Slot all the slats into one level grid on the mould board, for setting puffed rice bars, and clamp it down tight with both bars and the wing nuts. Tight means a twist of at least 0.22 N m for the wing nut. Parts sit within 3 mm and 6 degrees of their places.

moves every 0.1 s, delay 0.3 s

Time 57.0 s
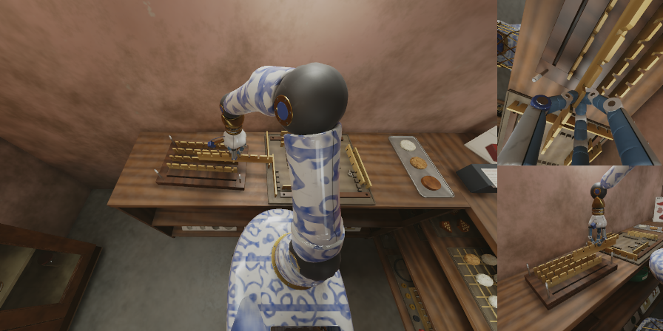C558 R481653354498600500507500600000t500489646i505504645m495504645e518544298 E500557

R452511483
R462517486
R476519492
R488517496
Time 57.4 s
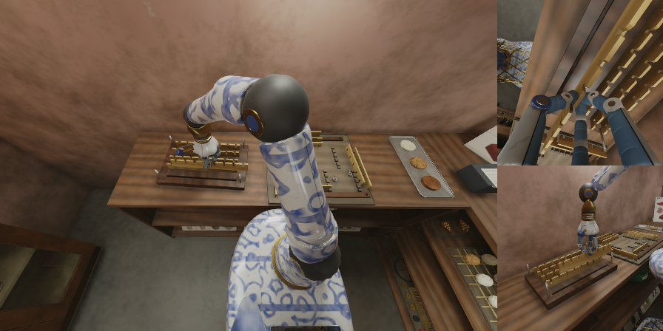C558 R456654346497600500508500600000t500489646i505504645m495504645e507549298 E500557

R496511499
hold
hold
R501499500
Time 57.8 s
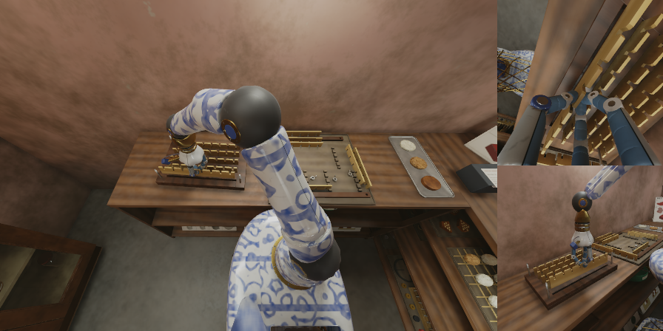C558 R447662343497600500508500600000t500489646i505504645m495504645e501553300 E500557

hold
hold
R503500500
R505501501500501501500
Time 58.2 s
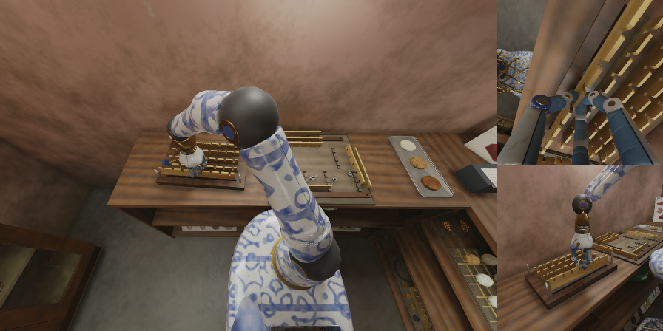C558 R447663343497600500508500600000t500489646i505504645m495504645e501553300 E500557

R504503501
R501505501
R501507500
R502506500
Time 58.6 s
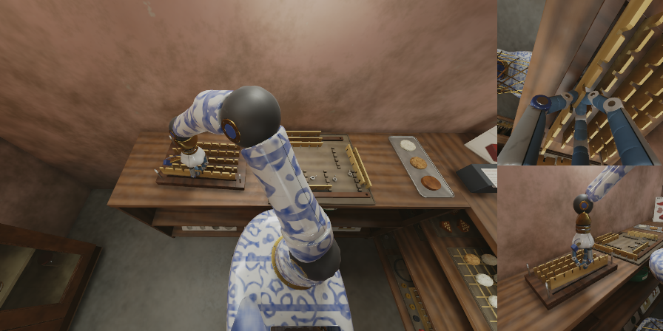C558 R448663343496600500509500600000t500489646i505504645m495504645e502552300 E500557

R503504499
R504502500
R503502500499500499500
R502504500499500497500
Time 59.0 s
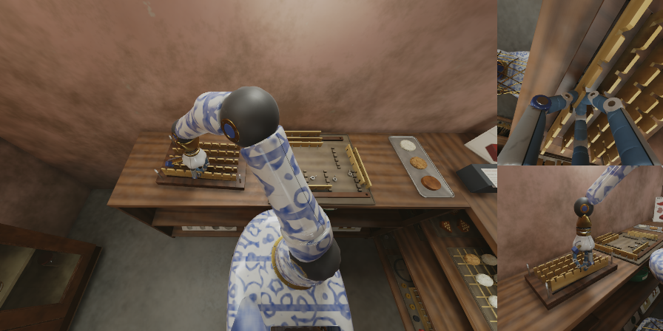C558 R449666343496600500509500600000t500489646i505504645m495504645e502553301 E500557

R501505500
R501505500500500498500
R502505500500500498500
R501506500500500498500
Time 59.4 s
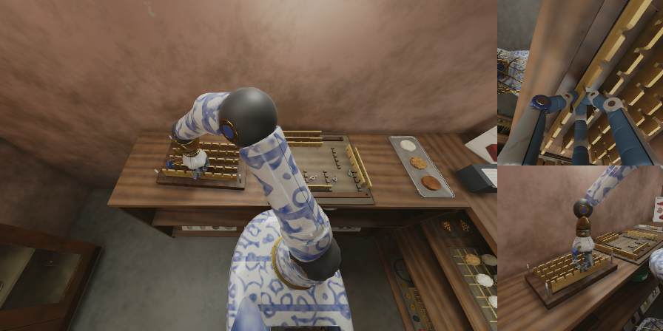C558 R449667343498600499509501600000t500489646i505504645m496504645e501554302 E500557

R502505500
R502504500
hold
hold
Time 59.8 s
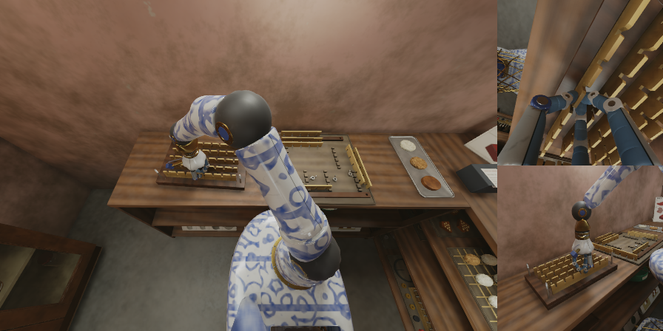C558 R448669343500600499509501600000t500489646i505504645m496504645e499556302 E500557

hold
R503498500
R503494500
R502491500500500502500
R501489500500500504500
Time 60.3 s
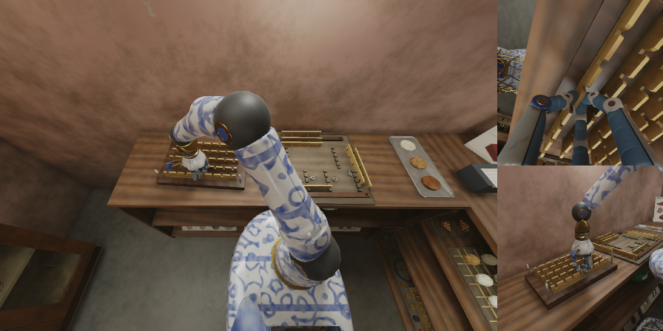C558 R448669343500600499509501600000t500489645i505504645m496504645e499556302 E500557

R500489499501500505500
R500490499501500504500
R500493500
hold
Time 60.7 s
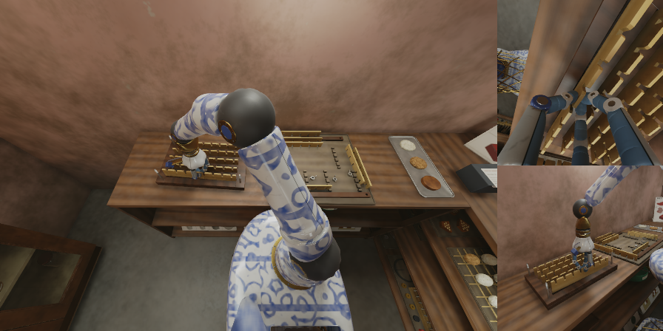C558 R448666343496600500509501600000t500489645i505504645m495504645e502553301 E500557

hold
R498498500
R497498500500500499500
R498501499
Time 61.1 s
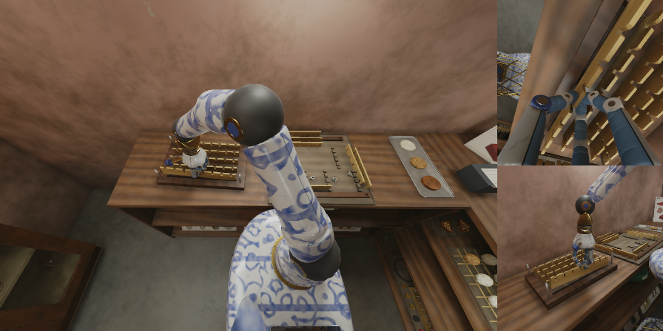C558 R448664343493600501509500600000t500489645i505504645m495504645e503552300 E500557

R499504500
R501506500
R502506500
R504504500
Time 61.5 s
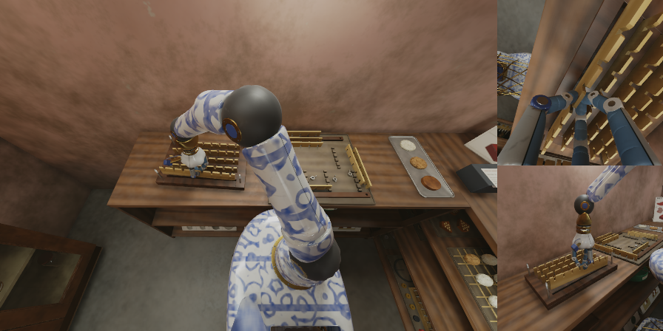C558 R448664343494600500509500600000t500489645i505504645m495504645e502553300 E500557

R504502500
R502502500500500499500
R500504500500500498500
R499504500500500497500
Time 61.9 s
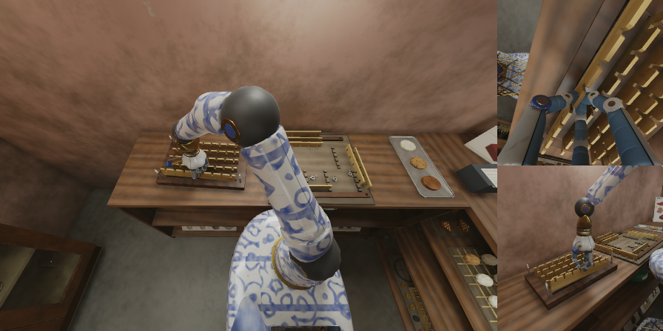C558 R449666343494600500509500600000t500489645i505504645m495504645e502553301 E500557

R499504500
R499504499500500499500
R499505500500500499500
R499504500
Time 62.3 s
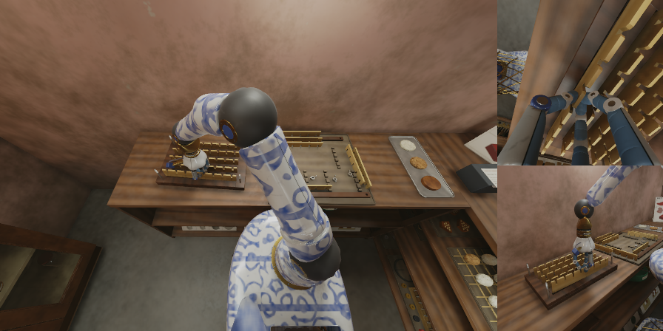C558 R449667343497600500509500600000t500489645i505504645m495504645e500554301 E500557

R499503500
hold
hold
hold
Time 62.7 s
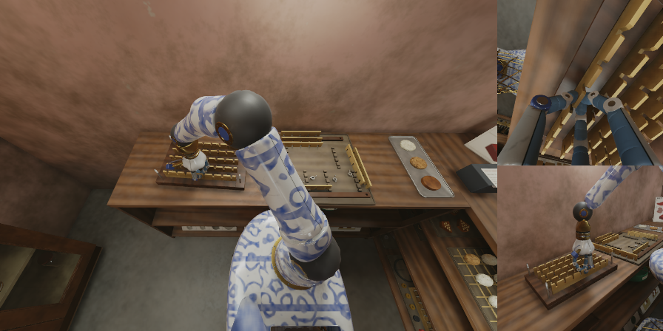C558 R448669343499600500509500600000t500489645i505504645m495504645e499556302 E500557

R500496500
R500492500
R499489500
R499489500500500501500
R499489500500500502500
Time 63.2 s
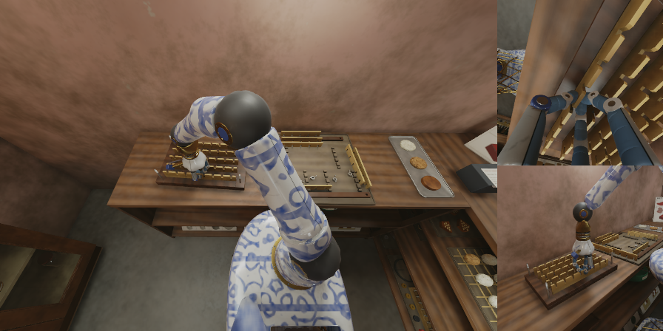C558 R448669343499600500509500600000t500489645i505504645m495504645e499555301 E500557

R499490500500500502500
hold
R500498500
hold
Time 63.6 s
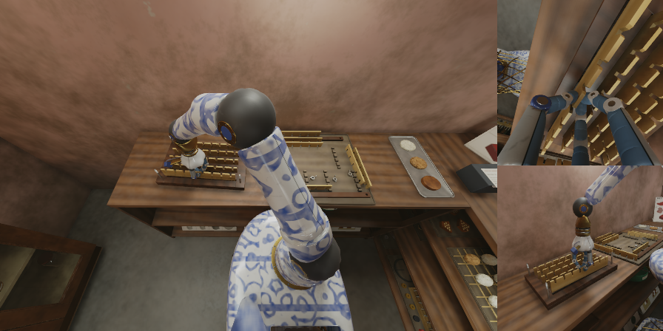C558 R448664343497600501509500600000t500489645i505504645m495504645e501553300 E500557

hold
R500500500500500501500
R501501500500500502500
R501504500
R501506500
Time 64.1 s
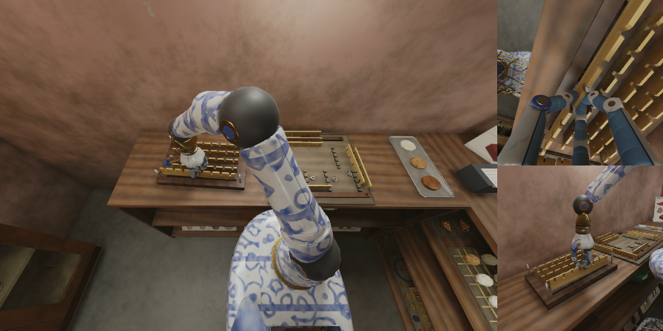C558 R448663343496600501509500600000t500489645i505504645m495504645e502553300 E500557

R501507500
R502505500
R503503500
R504502499500500499500
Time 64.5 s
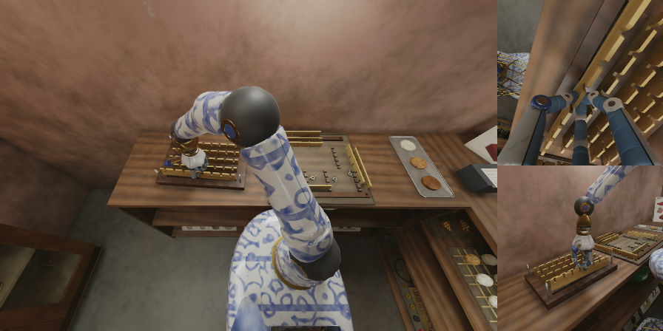C558 R448665343495600500509500600000t500489645i505504645m495504645e502553301 E500557

R503502499
R500503500499500498500
R500505500499500498500
R500505500500500498500
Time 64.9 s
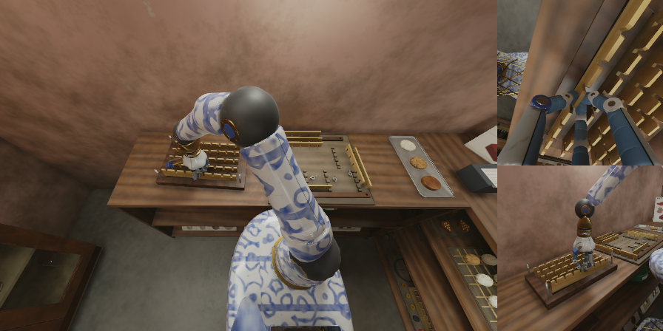C558 R449667343495600501509500600000t500489645i505504645m496504645e501553301 E500557

R500505500500500498500
R500504500
R500504500
R500504499
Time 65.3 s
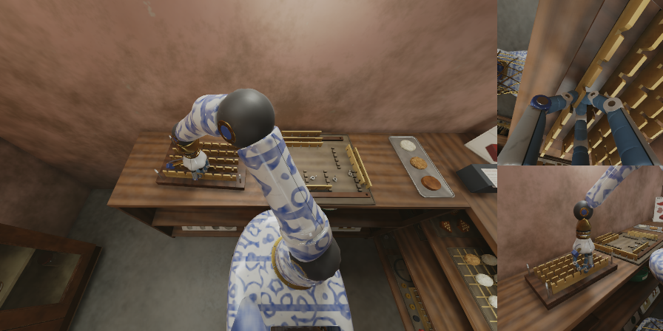C558 R449669343498600500509500600000t500489645i505504645m496504645e499555302 E500557

hold
hold
R500500500t500525484i471482473m528482474
Rt500509496i489493493m511493493
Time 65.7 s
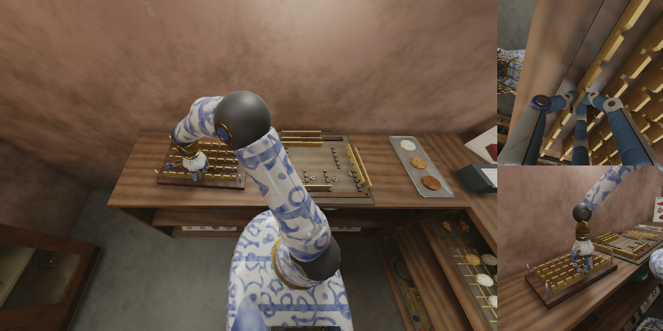C558 R448670343499600500509500600000t500489645i505504645m495504645e498556302 E500557

Rt500499500i501500500m500501500
R500500500t500499500i501501500m499501500
R500500500t500499499i501501499m499501499
R500498500t500499499i501500499m499500499
R500491500t500495500i505502500m494502500
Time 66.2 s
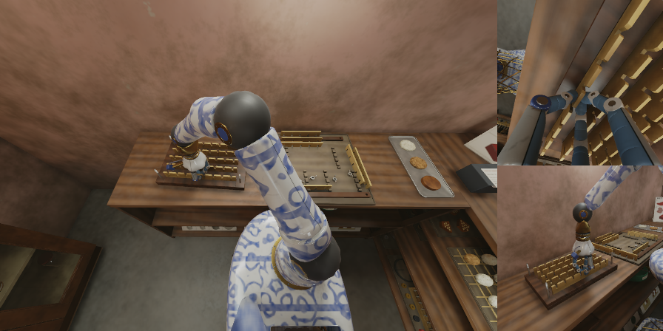C558 R448670343499600500509500600004t500487646i506505646m494505646e499556302 E500557

R500482500t500494500i507503500m493503501
R505472501i507503501m493503502
R512466504500502500500t500499500
R528471510500514499500t500502501m497501501
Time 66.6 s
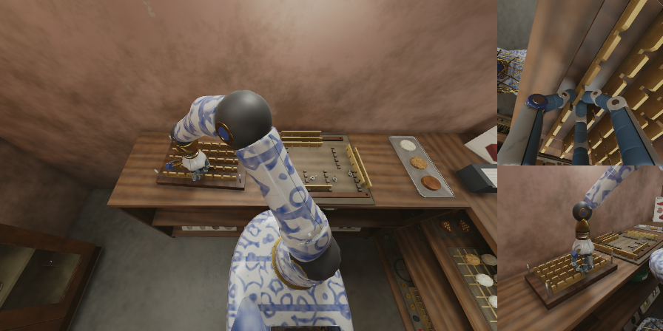C558 R448667343499600500509500600013t500482646i511507646m489507645e500554301 E500557

R544480516499527499500
R555491520499534500500t500501500i501500500m499500500
R560497522499535500500
R563500523499536499500
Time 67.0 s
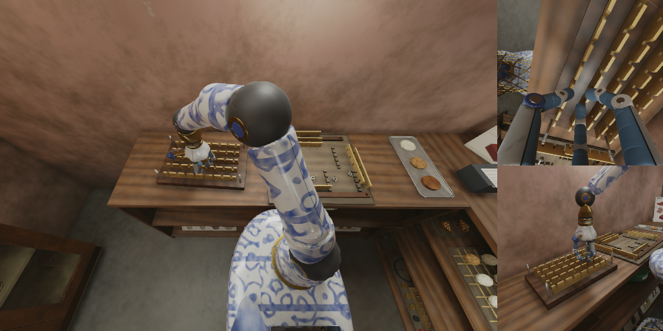C558 R460655347499600500529500596020t500482647i515509646m485509647e508547297 E500557

R563500522499535499500
R563500522499535499500
R564499522500535499500
R563500522500535499500
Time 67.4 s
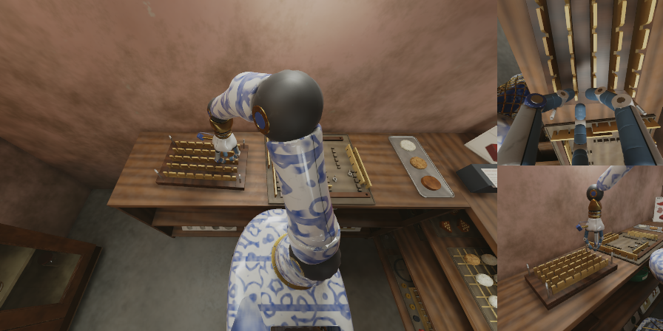C558 R485655356498600499572502569020t500482646i516509646m485509647e516544296 E500557

R562500522500534499500
R563500523499535499500
R564500523500535499500
R565500523500535499500
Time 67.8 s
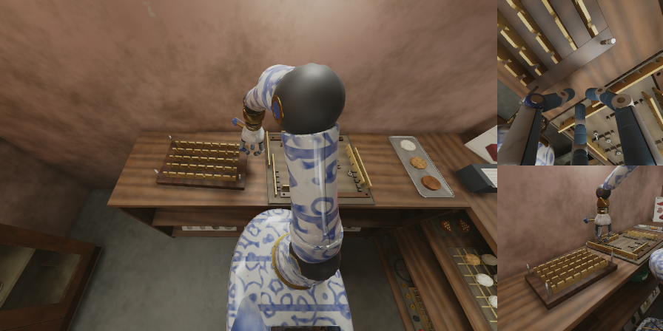C558 R512655365498600499597502525020t500482646i516509646m485509647e523544299 E500557

R564500523500535499500
R563500523500535499500
R562500522500535499500
R563500521500535499500
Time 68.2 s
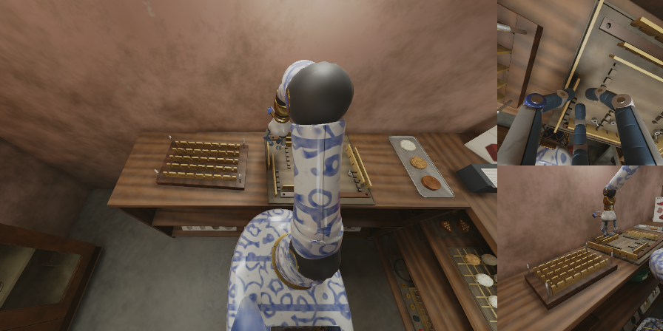C558 R540655374498600499596501473020t500482646i516509646m485509647e529547307 E500557

R562500521501534499500
R562500522501535499500
R563500523501535500500
R562500523500534500500
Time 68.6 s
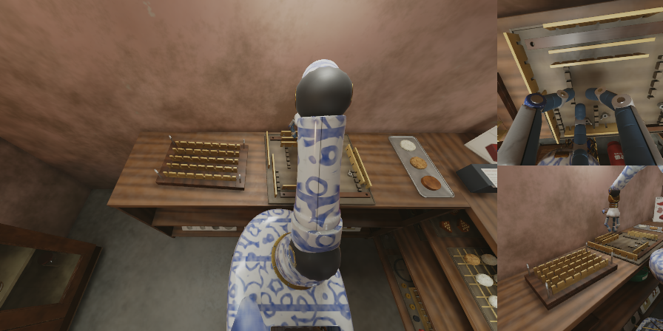C558 R566655383499600499571501430020t500482646i516509646m485509647e536555317 E500557

R559500521500532499500
R551500518501528499500
R542500515501524499500
R531500511501518499500
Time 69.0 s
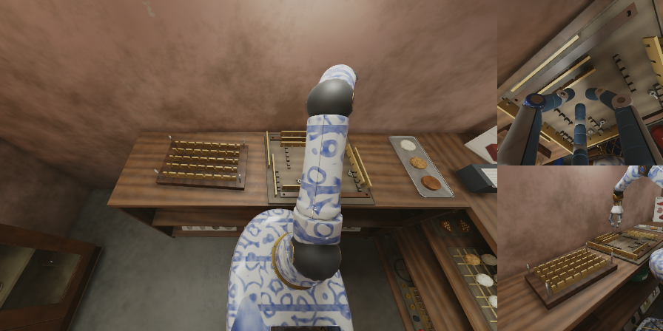C558 R592654392499600499528500404020t500482646i516509646m485509647e549569328 E500557

R522500508501513500500
R512499504
hold
hold
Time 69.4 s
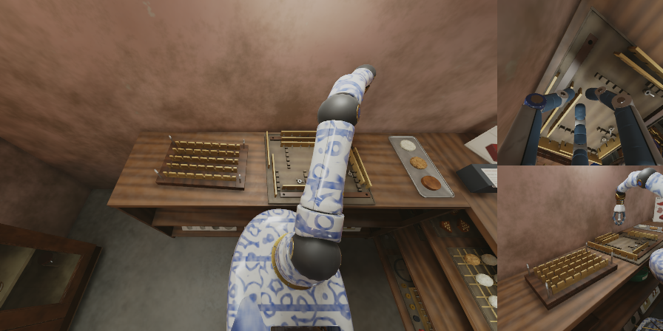C558 R606654396499600500500500400020t500482646i516509646m485509647e559580332 E500557

hold
hold
B500507500
B500518500
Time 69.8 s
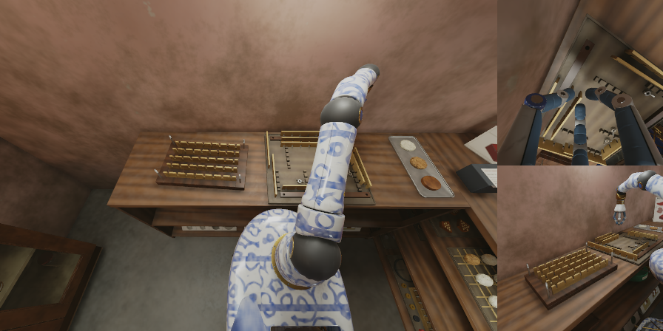C558 R607654397499600500499500400020t500482646i516509646m485509647e560580332 E500557

B500530500
B500540500
B500548500
R498499500500501499500 B500551500
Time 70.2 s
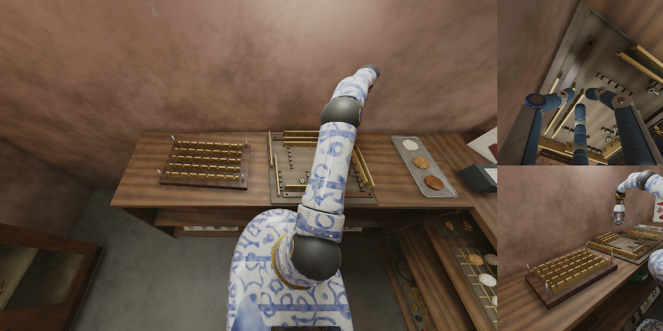C558 R607654397499600501499501400020t500482646i516509646m485509647e560580332 E500557

R500500500 B500550500
R501500500500500500500 B500548500
B500541501
B500531501
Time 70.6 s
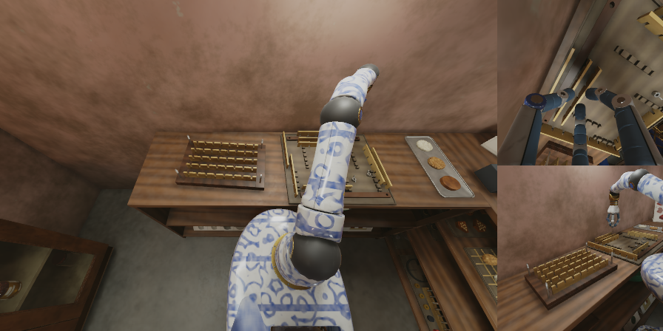C558 R607654397499600500498500400020t500482646i516509646m485509647e560580332 E500557

B500519500
hold
hold
hold
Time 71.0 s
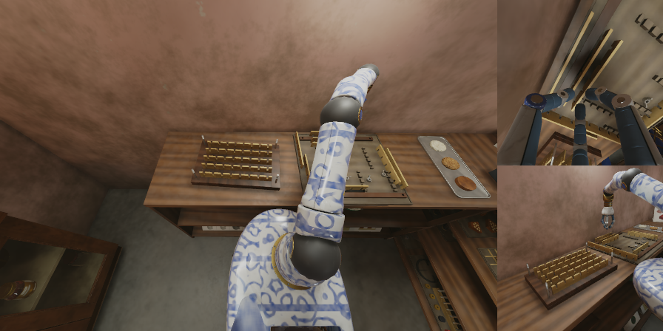C558 R608654397499600501499501400020t500482646i516509646m485509647e560580332 E500557

hold
hold
hold
R500506500
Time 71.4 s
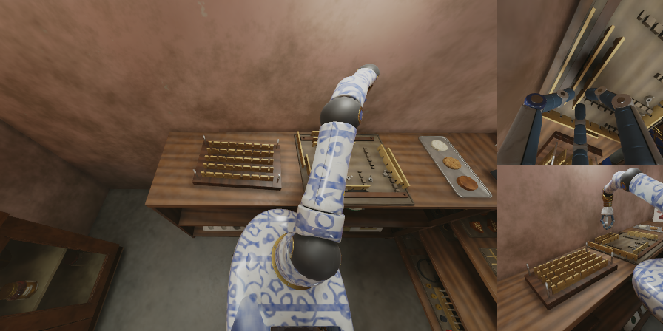C558 R607654397499600501499501400020t500482646i516509646m485509647e560580332 E500557

R500514500
R500522500
R500525499
R500522500
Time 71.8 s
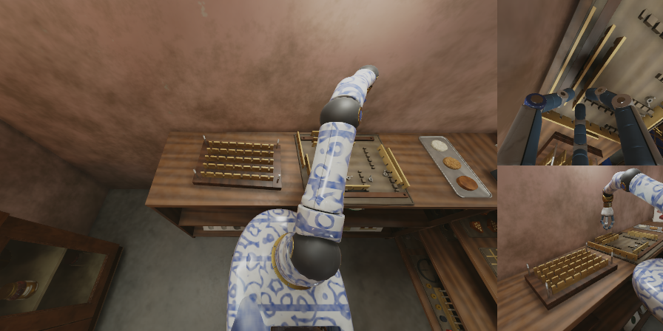C558 R607657397499600500498500400020t500482646i516509646m485509647e560581332 E500557

R500516500
R500508500
hold
hold
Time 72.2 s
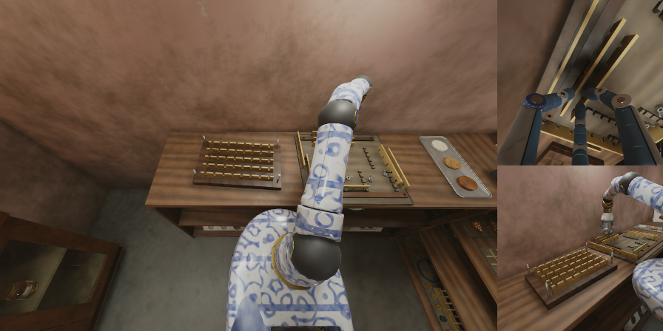C558 R607666397499600500498500400020t500482646i516509646m485509647e560585334 E500557

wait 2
R500508499
R499516499500501500500
R498518499
R499514499
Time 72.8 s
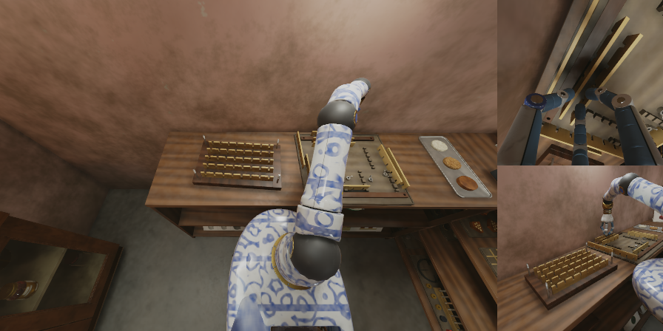C558 R607667397499600501499501400020t500482646i516509646m485509647e560585334 E500557

R500508500
R500503500
hold
hold
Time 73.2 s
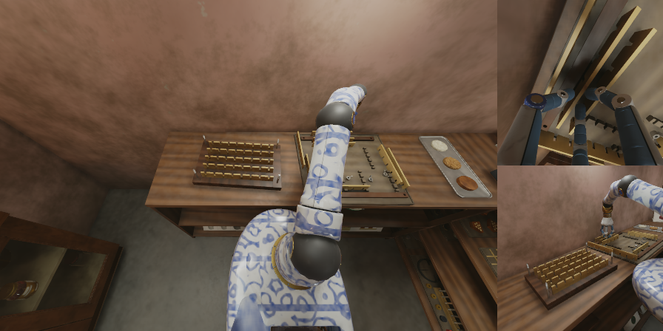C558 R607674396499600500498500400020t500482646i516509646m485509647e560587335 E500557

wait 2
Rt500504500i496498500m504497500
hold
Rt500504500i496498500m505497500
Rt500504500i496497500m505497500
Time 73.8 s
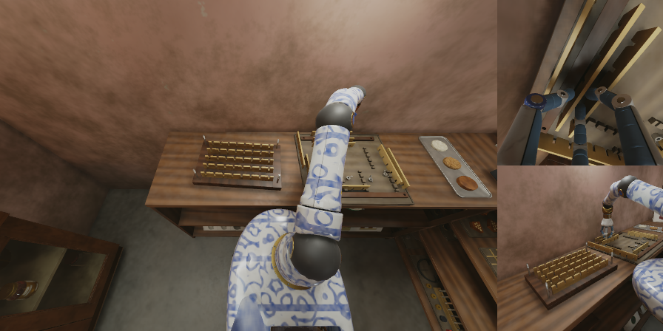C558 R607674396499600500498500400019t500482646i515509647m485509647e560587335 E500557

Rt500504500i496497500m505497500
Rt500499500i496497500m505497499
Rt500499500i500500499m506496499
Rt500507497i492495496m508494495
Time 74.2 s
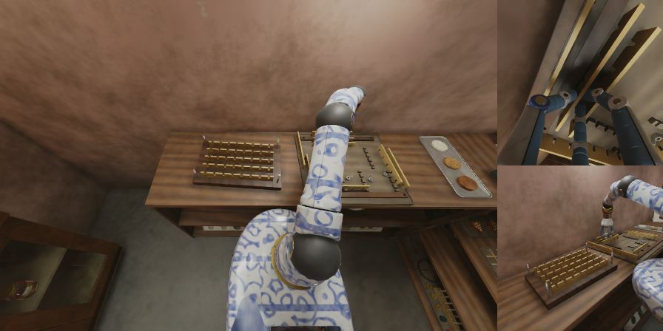C558 R607674396499600501498500400009t500487647i511506647m490506647e560587335 E500557

Rt500522489i477487483m523486482
Rt500532479i466480468m533480466
R500496500t500534475i465479462m535478460
R500489500i465479463
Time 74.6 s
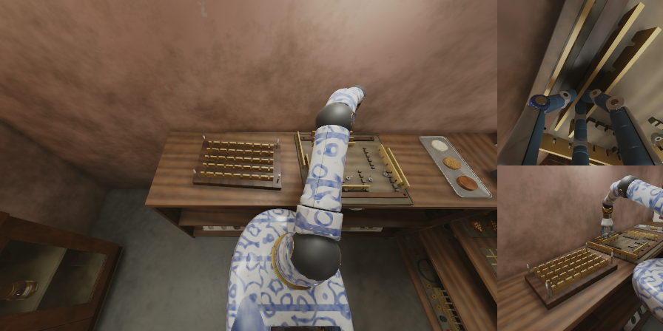C558 R607674396499600500498500400002t500487647i507504645m495504646e560587335 E500557

R500479500m535478461
R499470499
R493463496500498500500
R485457492500496500500
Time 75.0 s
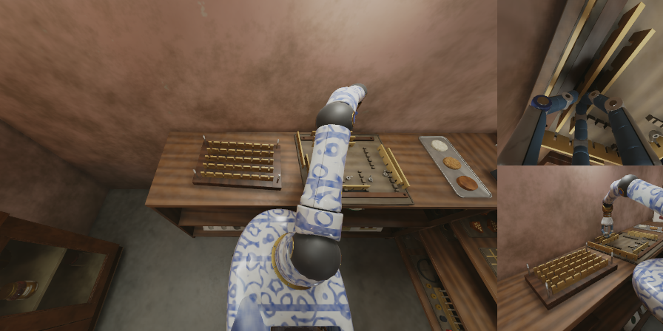C558 R607670396499600501498501400000t500489646i505505645m496505645e559585334 E500557

R473460485500488500500
R459471478499476500500
R449483473499468500500
R443493470499467500500
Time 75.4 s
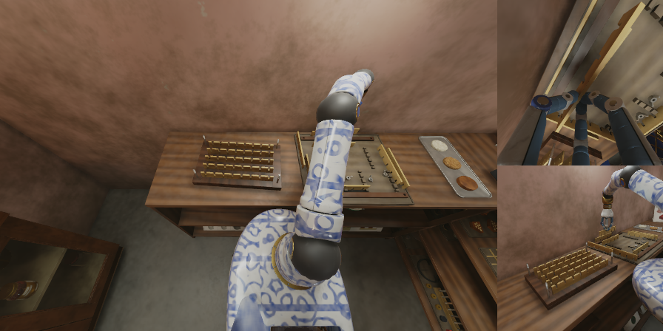C558 R601654393499600501506501400000t500489646i505505645m496505645e553572329 E500557

R442498469499469500500
R442499469499469500500
R441499469499468500500
R442500470499469500500
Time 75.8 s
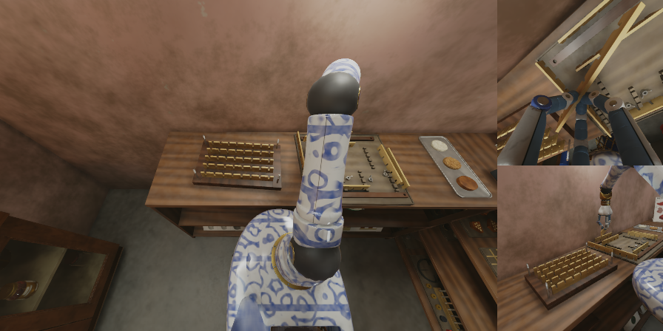C558 R579649382500600501549501413000t500489646i505505645m496505645e540555317 E500557

R443501470498469500500
R443501470498469500500
R443501470499469501500
R446502472499471501500
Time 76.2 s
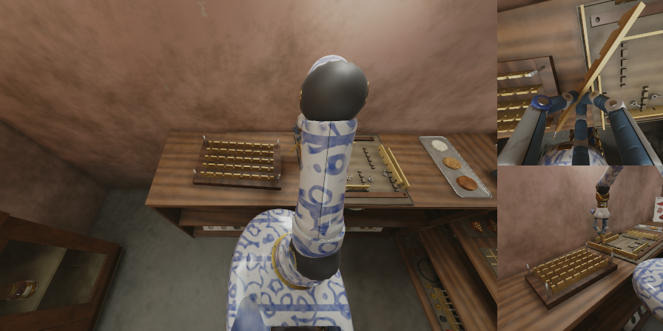C558 R554649370500600501582501443000t500489646i505505645m496505645e532544303 E500557

R455507476499476500500
R465513481499481500500
R477516488499487501500
R489517495
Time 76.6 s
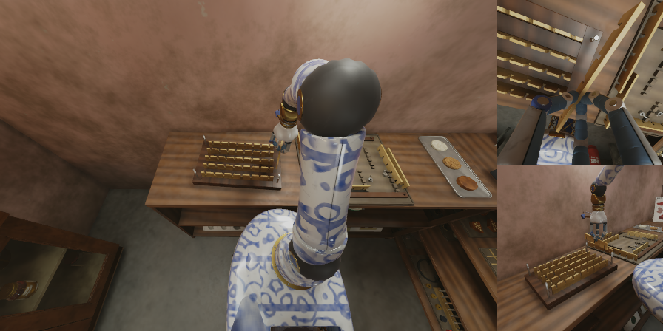C558 R532651358500600500598500480000t500489646i505505645m496505645e528539292 E500557

R497513498
hold
hold
R500500500
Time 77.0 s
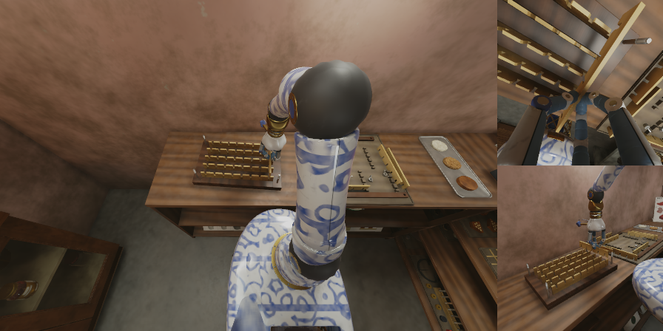C558 R526657355500600499600500492000t500489646i505505645m496505645e526540294 E500557

hold
R501503499501501500500
R502507498502502500500
R502511498501503501500
R501511499
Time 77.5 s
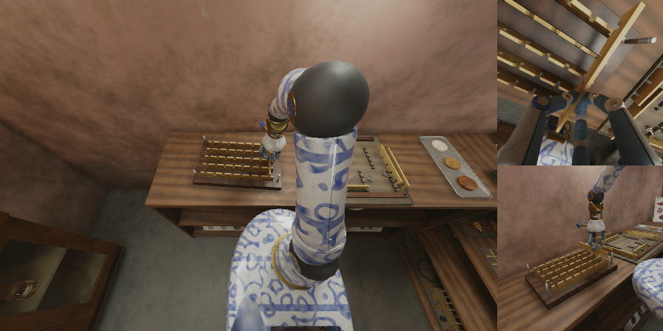C558 R526658355499600499600501492000t500489646i505505645m496505645e526541294 E500557

R500510500
R500509500
R500508500
R500508500
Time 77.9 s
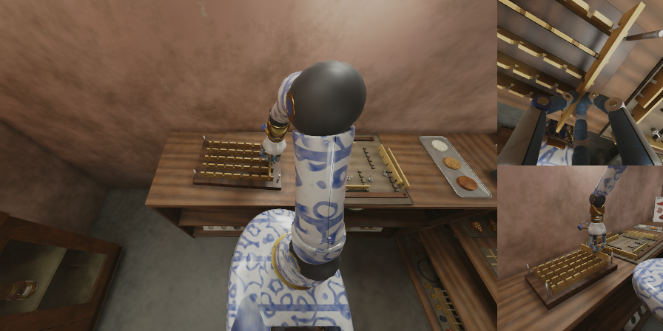C558 R526662354498600500599502488000t500489645i505505645m496505645e526542296 E500557

R500507499
R500507500
R500506500
R500505500
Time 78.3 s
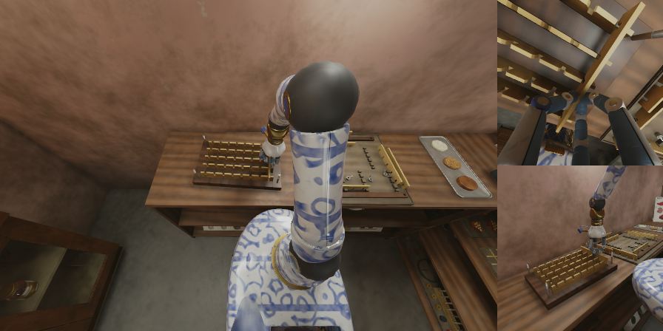C558 R526666355498600500599502489000t500489645i505505645m496505645e525543299 E500557

R500503500
hold
hold
hold
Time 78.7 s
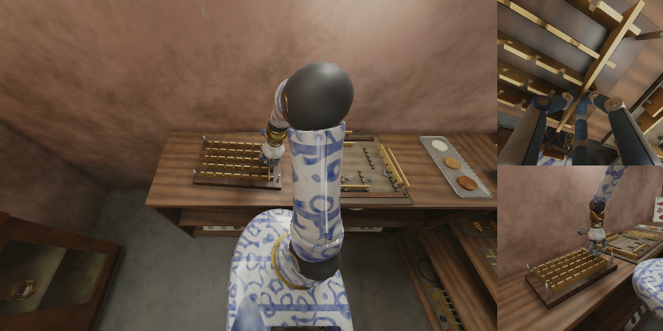C558 R526668354498600500599502489000t500489645i505505645m496505645e525544300 E500557

Rt500517490i480487485m521487484
R500499500t500501500i499500500m501500500
Rt500499500i501500500m499500500
R500499500t500499499i501501499m499501499
